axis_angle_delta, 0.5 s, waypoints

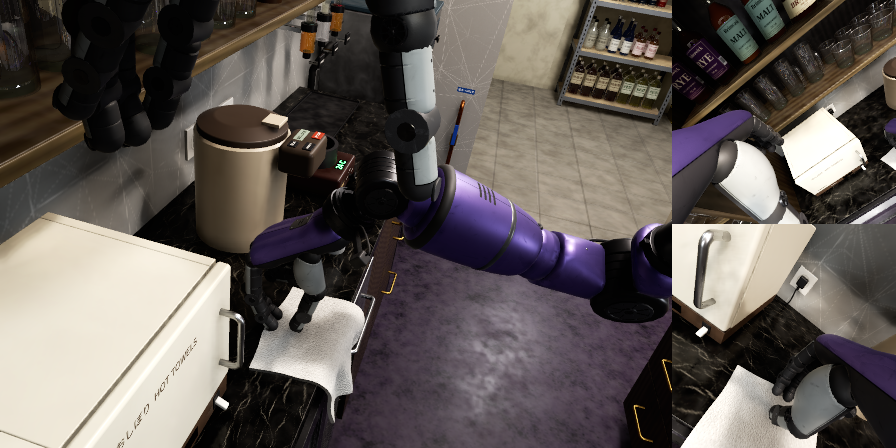R 667 -446 948, -7 0 -100, 100 0 -7, 18, tips 26 58 217, 41 101 218, 11 104 218, -17 70 113, -37 69 102. L 561 -38 1508, 0 0 -100, -100 0 0, 168, tips 26 18 216, 37 -182 218, 7 -183 219, -22 -184 213, -49 -181 180. Camera 442 299 1671, 17 -82 -54, -95 -28 12

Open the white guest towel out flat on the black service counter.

right position: 7.5 0.0 -0.1; rotation: -0.13 -0.98 -0.17 0.9; gripper: 2.0; thumb: 0.0 0.1 0.0; index: 0.1 0.3 0.1; middle: 0.0 0.1 0.0; ring: 0.0 0.0 -0.1; little: 0.0 0.0 -0.2
left position: 0.0 0.0 0.0; rotation: -0.11 0.94 -0.32 0.1
